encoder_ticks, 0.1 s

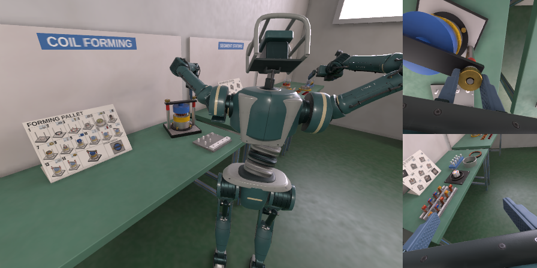R joints 33 138 -4 133 -78 34 48, 402 -321 444, 89 0 -47, 1 -100 0, 110. L joints -39 130 27 73 -55 82 51, 490 459 249, -1 0 -100, 74 -67 -1, 35. Torso joints 365. Base. Camera -817 103 599, 88 20 -43, 23 -97 2
2426,3619,2002,3565,1158,2433,2597,110,1601,3526,2353,2884,1418,2986,2629,35,365,0,0,2048

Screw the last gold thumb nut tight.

2423,3619,2004,3564,1159,2433,2597,110,1587,3499,2400,2890,1377,2996,2322,22,364,0,0,2048
